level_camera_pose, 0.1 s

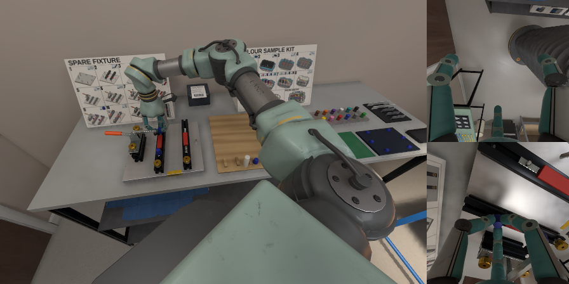R -225 476 493, 0 100 0, 7 0 -100, 13, tips 0 -14 146, 12 7 146, -14 8 146. L -435 229 -96, 0 100 0, 73 0 68, 142, tips 0 82 147, 71 -41 147, -71 -41 147. Base. Head -43 49. Camera 552, 0 75 66, 100 0 0
R444619373500600500507500400013t500500500i500500500m500500500 L391557226500600500573500568142t500500500i500500500m500500500 B500500500 E500500

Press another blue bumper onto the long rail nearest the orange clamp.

R444620373500600500507500400000t499509495i490495495m514491492
